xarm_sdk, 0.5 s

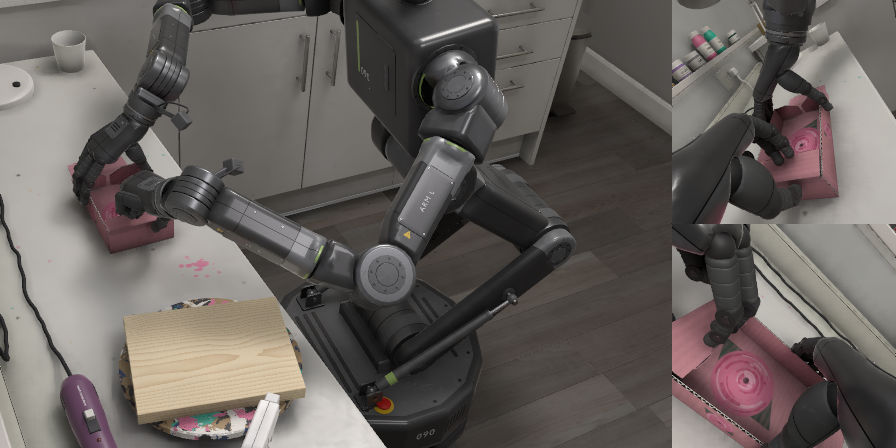R 577 -57 790, 1 0 -100, 98 19 1, 96, tips 16 -15 121, 20 110 120, 4 108 124, -13 106 122, -28 102 103. L 555 64 813, 2 -31 -95, -41 87 -29, 29, tips 15 -25 125, 24 -70 125, 7 -69 125, -10 -40 66, -21 -39 60. Base. Camera 847 1210 1775, -39 -67 -63, -90 42 10
right.set_servo_cartesian([577.2, -56.6, 789.9, 179.6, 0.1, 101.2])
right.set_gripper_position(850)
right.move_thumb(15.5, -15.3, 121.2)
right.move_index(20.5, 110.4, 120.4)
right.move_middle(3.5, 107.6, 124.2)
right.move_ring(-12.6, 105.6, 121.8)
right.move_little(-28.3, 102.1, 103.5)
left.set_servo_cartesian([554.6, 64.0, 812.8, -162.9, -6.1, -156.8])
left.set_gripper_position(259)
left.move_thumb(14.8, -24.9, 124.5)
left.move_index(24.2, -69.5, 125.2)
left.move_middle(6.7, -68.7, 124.9)
left.move_ring(-10.1, -40.1, 65.9)
left.move_little(-21.4, -39.2, 59.6)
base.move(0.0, 0.0, 0.0)

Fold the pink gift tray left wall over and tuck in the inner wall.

right.set_servo_cartesian([576.5, -56.1, 786.8, 180.1, 0.2, 101.2])
right.set_gripper_position(835)
right.move_thumb(13.0, -1.1, 124.2)
right.move_index(20.9, 98.0, 124.2)
right.move_middle(3.9, 100.0, 125.3)
right.move_ring(-12.2, 100.7, 123.0)
right.move_little(-28.4, 100.7, 104.3)
left.set_servo_cartesian([556.8, 59.3, 804.0, -161.8, -0.9, -173.7])
left.set_gripper_position(260)
left.move_thumb(15.5, -24.7, 124.2)
left.move_index(24.2, -69.3, 125.2)
left.move_middle(6.0, -69.3, 125.4)
left.move_little(-20.6, -39.3, 59.6)
